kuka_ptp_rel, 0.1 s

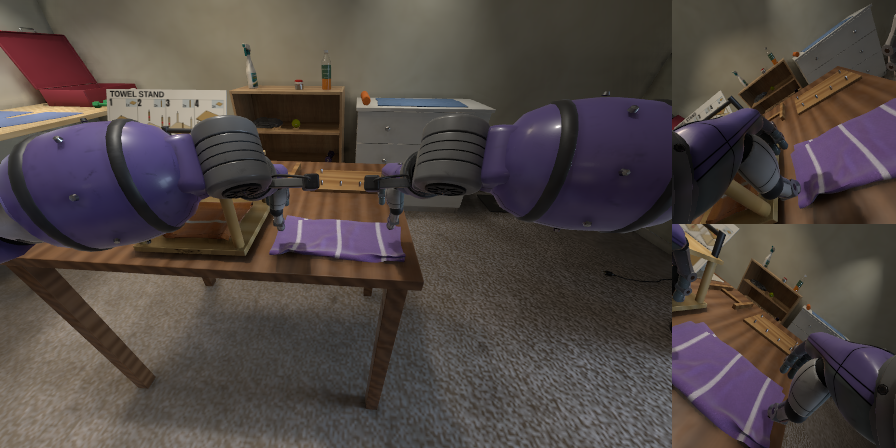R joints 141 42 -98 111 48 -69 77, 636 -102 110, 26 1 -97, 97 4 26, 48, tips 15 16 125, 21 78 125, 4 78 125, -12 78 122. L joints 128 40 -82 111 42 -83 75, 633 107 109, 25 2 -97, -96 -7 -26, 48, tips 15 -15 125, 21 -79 125, 4 -78 125, -12 -78 122. Torso joints 217. Base. Head 0 35. Camera 230 1 363, 82 0 -57, 0 -100 0

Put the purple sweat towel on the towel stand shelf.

R: PTP_REL {A1 -0.01, A2 0.07, A3 0.00, A4 0.03, A5 0.00, A6 0.04, A7 -0.02}
R: GRIP(48.1)
L: PTP_REL {A1 0.02, A2 -0.07, A3 -0.01, A4 -0.02, A5 -0.01, A6 -0.05, A7 0.02}
L: GRIP(48.2)
SET_base({forward 2.1, left -13.9, turn_left 1.25})
